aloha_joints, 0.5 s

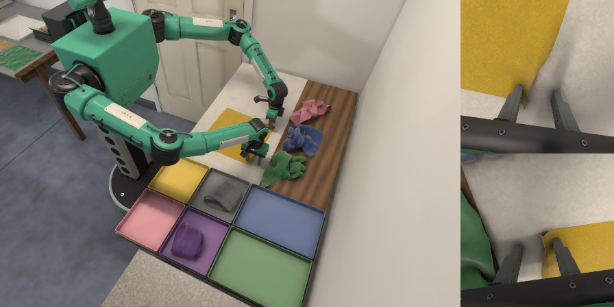R joints 79 6 -100 61 -94 75 -34, 681 17 17, 0 0 -100, -100 0 0, 46. L joints 79 38 -98 76 85 -73 -141, 679 274 14, 0 0 -100, 0 100 0, 42. Torso joints 621. Base. Camera 894 -695 1013, -26 56 -79, 91 42 0
[1.371, 0.670, -1.709, 1.333, 1.477, -1.277, -2.454, 0.38, 1.385, 0.102, -1.743, 1.061, -1.642, 1.312, -0.585, 0.42, 0.621, 0.000, 0.000, 0.000]

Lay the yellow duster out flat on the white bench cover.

[1.462, 0.701, -1.707, 1.408, 1.518, -1.355, -2.422, 0.38, 1.459, 0.133, -1.712, 1.139, -1.607, 1.380, -0.552, 0.42, 0.619, 0.000, 0.000, 0.000]
